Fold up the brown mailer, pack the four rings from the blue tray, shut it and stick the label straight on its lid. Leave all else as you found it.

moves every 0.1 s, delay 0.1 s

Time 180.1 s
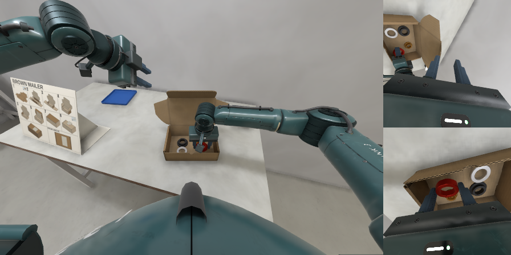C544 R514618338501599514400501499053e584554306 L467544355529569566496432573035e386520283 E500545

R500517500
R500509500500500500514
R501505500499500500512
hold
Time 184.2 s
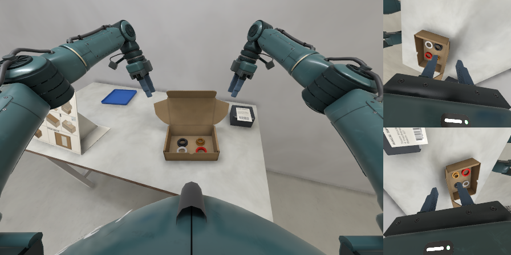C544 R546569374474596485501485401047e577529310 L459569374525596484500516599045e427525310 E500545

L499499499
hold
hold
hold
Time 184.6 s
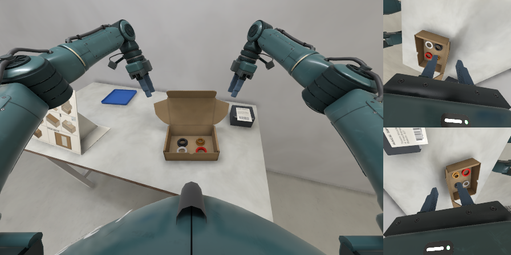C544 R546569374474596485501485401047e577529310 L459569374525596484500516599045e426525310 E500545

R499505499 L502505500
R497511498500499500500 L504511498
R495519497 L505519497501499500500
R494524496501499501500e510512499 L506524496
R494525496 L506525496e492510499
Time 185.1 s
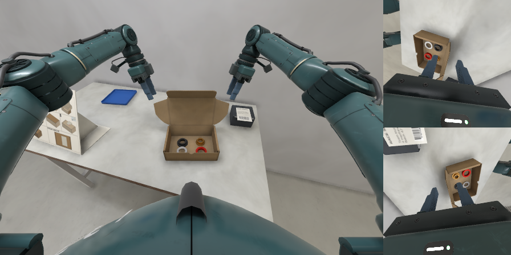C544 R544573373475596485502485401047e578532310 L460573373525596485499516599045e424527309 E500545

R495520497500500500460 L507521497500500500460e496505499
R496512498500500500460 L504512498500500500460
R498508499500500500460 L501509499500500500460
R500502500500500500463 L500502500
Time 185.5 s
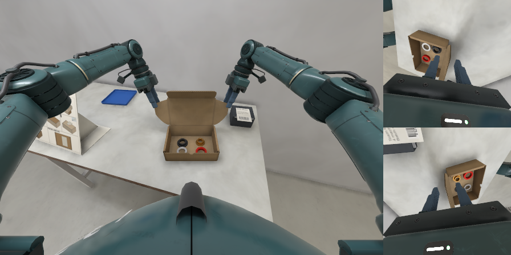C544 R542582372474596485502485401037e581536310 L463582372525596486499515599032e422531309 E500545

hold
hold
hold
hold
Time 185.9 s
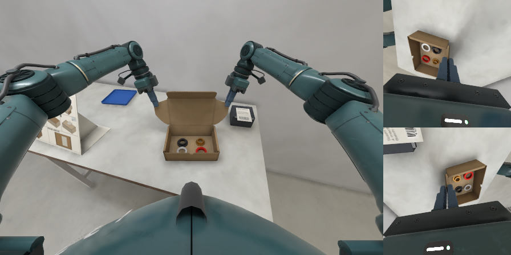C544 R542582372474596485502485401003e581536309 L463582371525596486499515599002e422531309 E500545

hold
R499500498500505499500 L501499497500495501500
R498499495500511499500 L502499494500488502500
R497499490501520497500 L503499490501480503500
